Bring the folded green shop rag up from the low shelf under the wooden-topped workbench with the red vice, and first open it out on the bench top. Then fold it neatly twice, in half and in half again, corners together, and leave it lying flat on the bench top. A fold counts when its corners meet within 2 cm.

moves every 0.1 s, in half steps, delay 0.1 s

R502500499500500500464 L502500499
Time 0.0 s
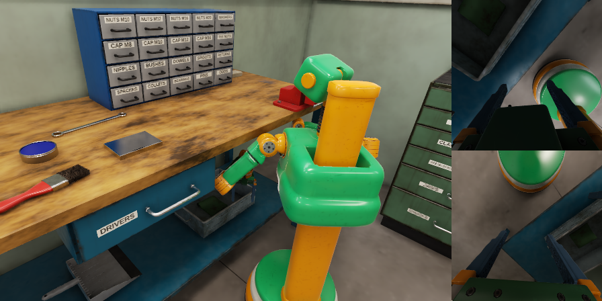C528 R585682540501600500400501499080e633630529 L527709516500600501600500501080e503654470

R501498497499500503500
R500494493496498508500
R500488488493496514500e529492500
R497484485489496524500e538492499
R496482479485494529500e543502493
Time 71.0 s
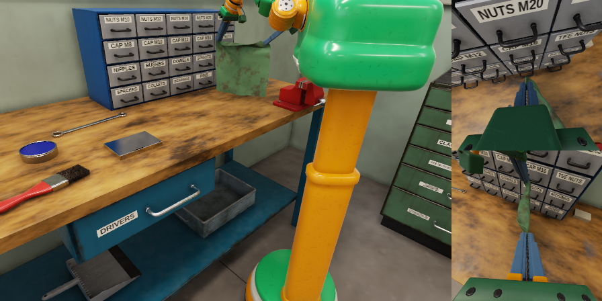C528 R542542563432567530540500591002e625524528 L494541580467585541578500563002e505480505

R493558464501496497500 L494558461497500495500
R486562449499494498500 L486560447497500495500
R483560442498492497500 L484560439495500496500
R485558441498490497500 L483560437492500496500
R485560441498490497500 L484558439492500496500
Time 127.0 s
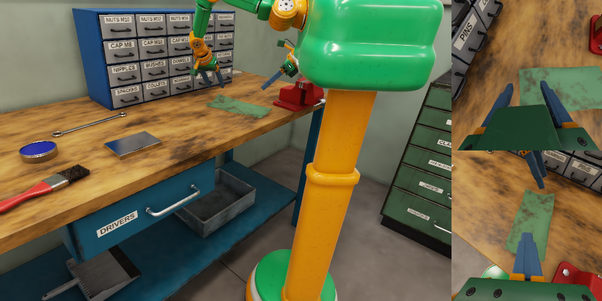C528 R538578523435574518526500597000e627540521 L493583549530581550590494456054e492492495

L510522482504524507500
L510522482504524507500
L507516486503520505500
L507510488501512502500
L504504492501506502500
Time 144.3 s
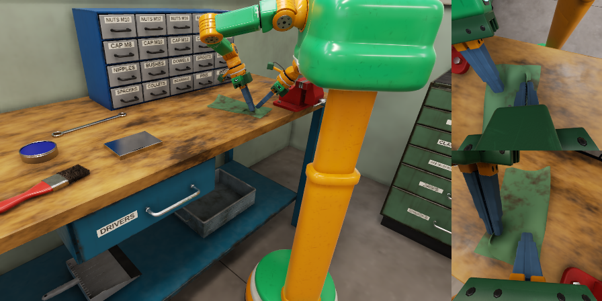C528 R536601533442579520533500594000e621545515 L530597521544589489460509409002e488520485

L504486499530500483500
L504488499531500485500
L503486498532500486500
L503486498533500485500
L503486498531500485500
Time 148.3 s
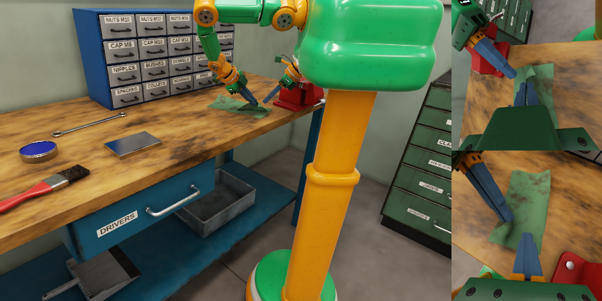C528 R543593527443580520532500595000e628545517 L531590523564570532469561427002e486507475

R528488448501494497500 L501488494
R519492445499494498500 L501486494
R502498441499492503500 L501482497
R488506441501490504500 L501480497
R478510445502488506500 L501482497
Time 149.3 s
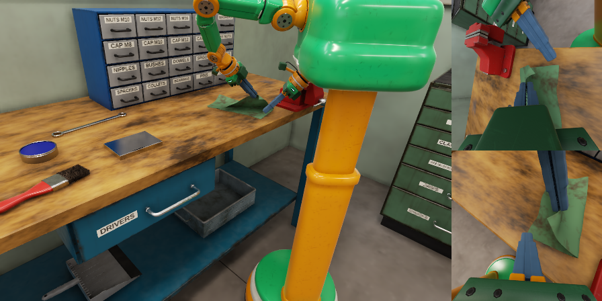C528 R539595504436576512519500598000e627551510 L531583522564570532469561427002e487501473

R476518504502498506500e482494502
R485512503501498504500e488494503
hold
hold
R502500499
hold
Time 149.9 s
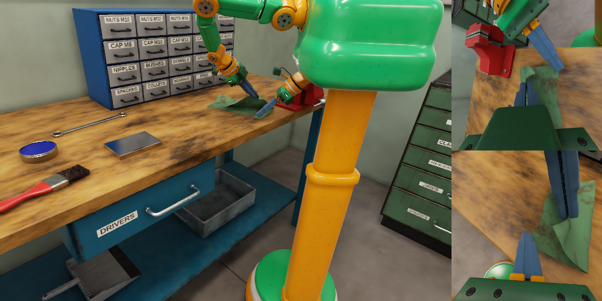C528 R534599504433574511517500599000e623550510 L531583522564570532469561428002e487501473

hold
R503500505500502500500
R506498513500504500500
R510498522501506502500e503492512 L502500496498500501500
R512498533501510502500e505488516 L502502496497500502500
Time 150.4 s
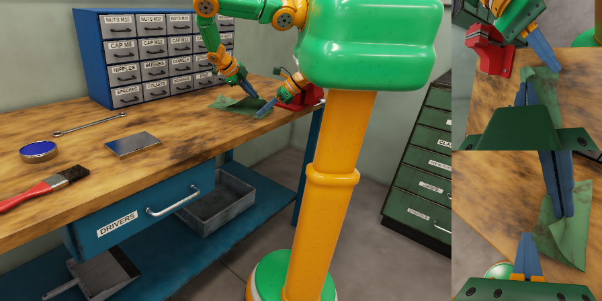C528 R534599506434574512519500598000e623550510 L531583522564570532469561427002e487501473

R514500539501512502500 L501506494495500503500
R514502539501510502500 L500512493492500505500
R511502531500508500500 L501518490484500508500
R507502522500506500500 L500524486478500510500
R505502511 L497526485474500512500
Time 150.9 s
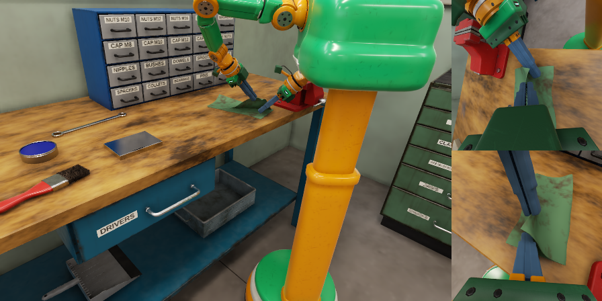C528 R537599516434573518527501596000e626548513 L531586521561576524466552422002e487501474

L498526487476500514500
R502500496502498499500 L498520489479500512500
L499514491486498507500
L499506496493498504500
L501502497
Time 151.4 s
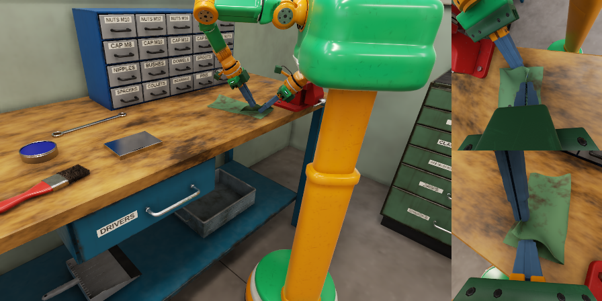C528 R537600517435573518527500596000e626548513 L530592518554583510463534414002e486506478

hold
hold
R501500494501498502500 L504504495495500503500
R499500491501496502500 L503508493489500505500
R498500487500494500500 L502514492479502509500
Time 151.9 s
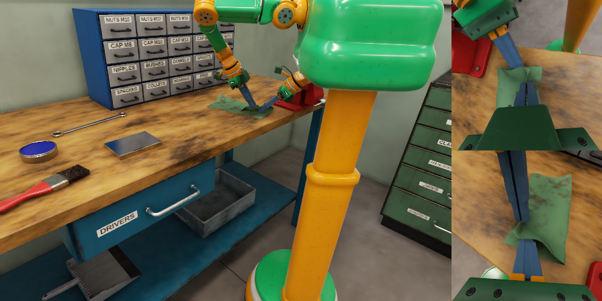C528 R537600516434573518526500597000e626548513 L530593518553585508462531413002e486507478

R497500481500492500500 L502518492473502513500
R496500476498490501500 L500520493469500515500
R495498474498490501500 L500518493472498516500
R495496470499490503500 L502514496480498513500
R492494467499490503500 L504512499488498508500
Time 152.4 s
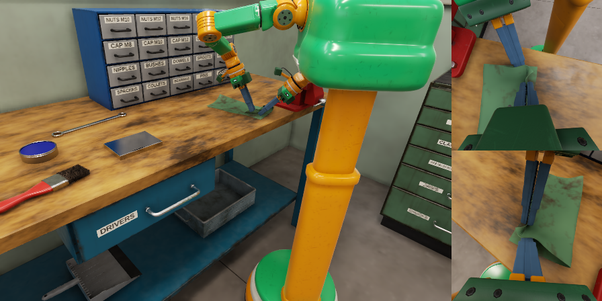C528 R536601512434574513519499598000e626548513 L530596516543589485460504409002e488520481

R494494466499490503500
R495492463498490501500 L506506501501498502500
R495492460498490501500
R499492462500490500500
R503496472
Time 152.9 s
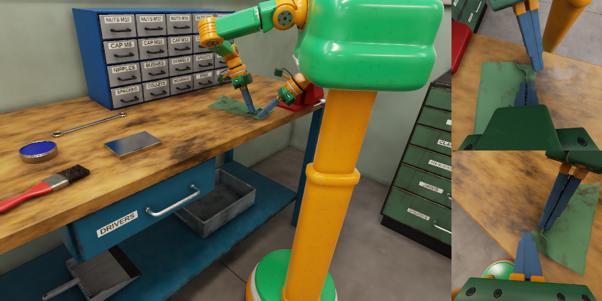C528 R535600503433574508511500599000e624549512 L530598516541589482461499408002e489524483

R502498482500496500500
R502500492e494494506
R502500496
hold
hold
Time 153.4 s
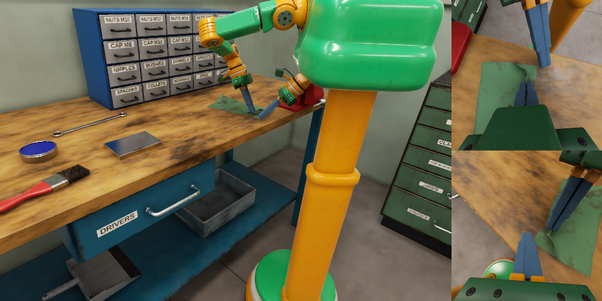C528 R535599500433574506508500600000e624549512 L530598516542589482460500408002e489524483

L501500494502502499510
L499502491502502499522
L497502488
L497500485
L499500484
L502500484
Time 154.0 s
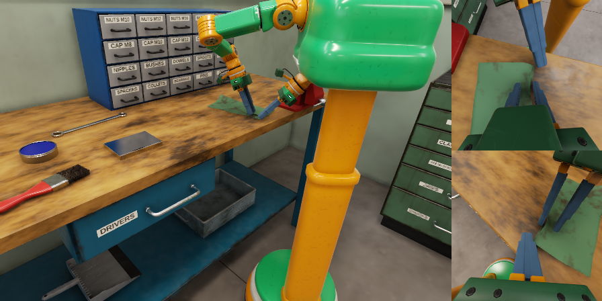C528 R535599500433574506508500600000e624549512 L529598514542589482460501408024e488522482

L502502484
L502502484
L503502486
L503502486
hold
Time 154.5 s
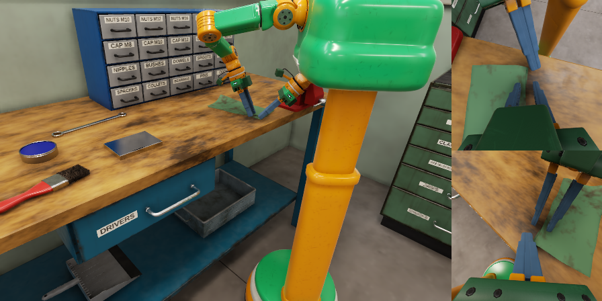C528 R535599500433574506508500600000e624549512 L529599510542589482460501408024e488519481

hold
hold
hold
R503492498 L502492499
R505484497499498498500 L501484497500498500500
R508476497 L499474498500496500500
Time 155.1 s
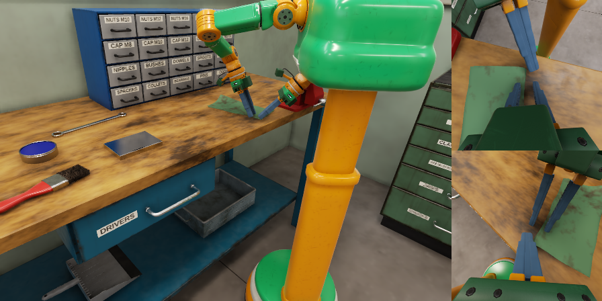C528 R536599500433574506508500600000e624548513 L529598510542589482460500408024e487518481

R509468499500500500500 L498468501500494500530
R511464502499504503500 L490470511499488498500
R513466506 L483476521499482498500
R515468509501506502500 L475482531499476498500
R518470512501508502500 L473486535499472498500
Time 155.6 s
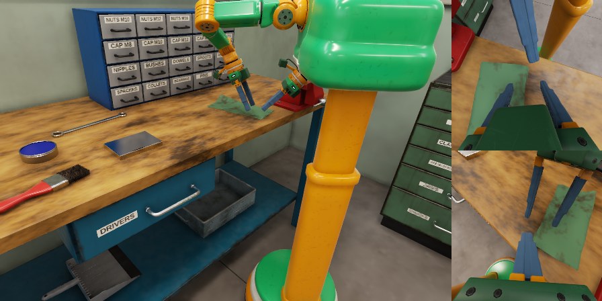C528 R538590501433574506509501600000e626546515 L526591512544589486468500405054e486512480

R518472512501508504500 L473488535501472497500
R517476511501506504500 L476490533501474497500
R514482507501504502500 L482492524499480498500
R509488503 L488494515500486500500
R506494501500502500500 L496498508
